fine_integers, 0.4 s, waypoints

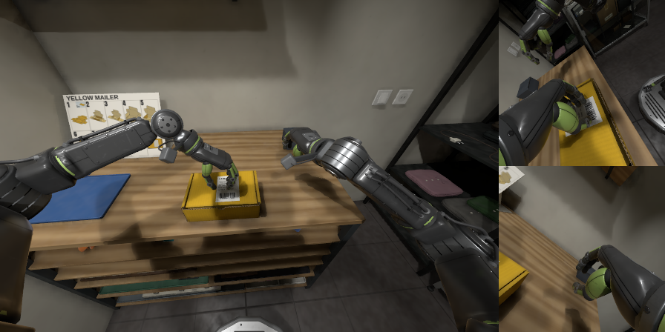R 550 -131 191, 51 10 -85, 83 17 52, 26, tips 15 26 124, 24 67 126, 6 68 125, -10 40 66, -21 39 60. L 454 85 135, -7 -1 -100, -14 99 0, 28, tips 15 -26 125, 21 -68 125, 4 -69 126, -13 -69 122, -28 -71 109. Base. Head 0 40. Camera 107 0 502, 77 0 -64, 0 -100 0
55016,-13087,19065,17214,21184,5977,2600,1515,2636,12422,2396,6686,12572,629,6787,12544,-991,4022,6563,-2142,3906,5962,45430,8513,13452,2230,-30651,74,2796,1508,-2566,12458,2113,-6810,12519,438,-6914,12553,-1286,-6888,12194,-2782,-7127,10923,0,0,0,-9,6973

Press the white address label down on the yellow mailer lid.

54811,-15037,19752,17190,21157,6011,5302,1515,836,12422,2396,8486,12572,629,8487,12544,-998,4070,6509,-2078,3922,5878,45462,11236,16407,2096,-30642,117,5466,1508,-765,12459,2113,-8610,12519,404,-8544,12522,-1286,-8487,12194,-2782,-8827,10923,3,41,4,85,7005
